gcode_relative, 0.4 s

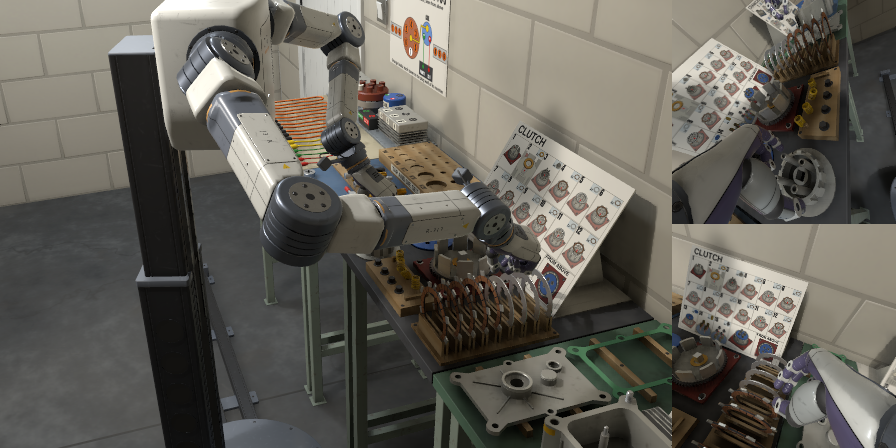R 561 -234 1037, -13 36 -92, 94 34 0, 10, tips 15 35 124, 24 59 126, 6 59 125, -10 40 66, -21 39 59. L 345 140 929, 0 -1 -100, -86 52 0, 50, tips 15 -2 124, 15 -91 125, 7 -43 74, -10 -41 66, -21 -39 59. Base. Camera 291 -1412 1746, -2 89 -46, 100 1 -2

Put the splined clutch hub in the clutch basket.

T1 G91 G1 X0.0 Y0.0 Z0.0 A0.0 B0.0 C0.0 S9.4
T2 G91 G1 X0.2 Y0.1 Z-13.4 A0.0 B0.1 C0.0 S36.7
T2 M100 (thumb) 0.1 -6.7 0.0
T2 M100 (index) 0.0 6.8 0.0
